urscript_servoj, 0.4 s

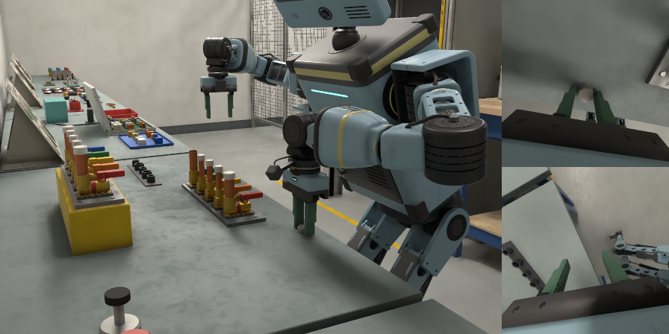R joints 115 97 -66 132 -76 105 -44, 308 -432 163, 0 0 -100, -99 16 0, 60. L joints 105 59 -85 134 -100 90 76, 368 232 15, 0 0 -100, 2 -100 0, 34. Torso joints 390. Base. Camera 877 1118 408, -39 -89 -25, -91 40 -1
servoj([2.0136, 1.6887, -1.1590, 2.3003, -1.3187, 1.8363, -0.7632]) # right
rq_move(115) # right
servoj([1.8290, 1.0239, -1.4874, 2.3436, -1.7399, 1.5742, 1.3301]) # left
rq_move(177) # left
set_torso([0.390])
set_base([0.000, 0.000, 0.0000])

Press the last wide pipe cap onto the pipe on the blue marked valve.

rq_move(204) # left
